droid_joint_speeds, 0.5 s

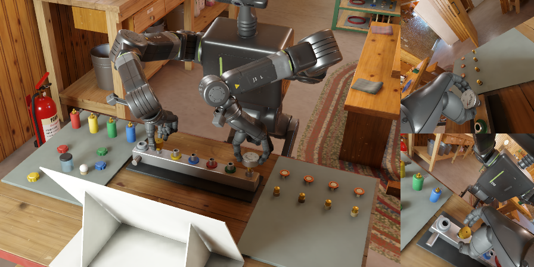R joints 119 13 -112 57 140 -115 -137, 508 -115 90, 0 -1 -100, -100 -2 0, 44, tips 15 17 124, 24 77 125, 6 76 125, -10 41 66, -21 39 60. L joints 135 13 -124 81 116 -110 159, 510 166 109, 0 0 -100, 31 -95 0, 41, tips 15 -18 124, 24 -74 125, 6 -74 125, -10 -42 56, -22 -42 51. Torso joints 181. Base. Camera 1540 442 896, -77 -32 -56, -38 92 0

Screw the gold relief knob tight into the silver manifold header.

[0.00, 0.00, 0.00, 0.00, 0.00, 0.00, 0.00, 0.54, 0.000, 0.000, 0.000, 0.000, 0.000, 0.000, 0.000, 0.000, 0.000, 0.000, 0.000, 0.000, 0.000, 0.000, 0.000, -0.03, 0.01, -0.01, 0.03, -0.02, 0.04, 0.03, 0.73, 0.000, 0.000, 0.000, 0.000, 0.000, 0.000, 0.000, 0.000, 0.000, 0.000, 0.000, 0.000, 0.000, 0.000, 0.000, 0.000, 0.000, 0.000, 0.000]
